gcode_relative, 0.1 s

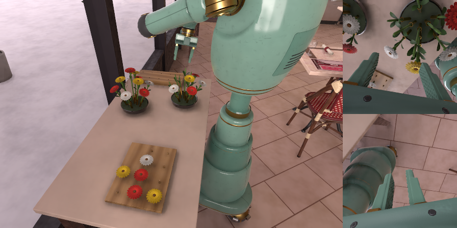R 274 -298 1004, 0 0 -100, 14 -99 0, 22. L 332 104 1080, -8 31 -95, -64 -75 -19, 69. Base. Camera -444 802 1551, 60 -48 -63, -63 -78 0

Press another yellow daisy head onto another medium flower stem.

T2 G91 G1 X-6.0 Y22.1 Z-6.4 A-0.6 B-0.3 C1.0 S69.4
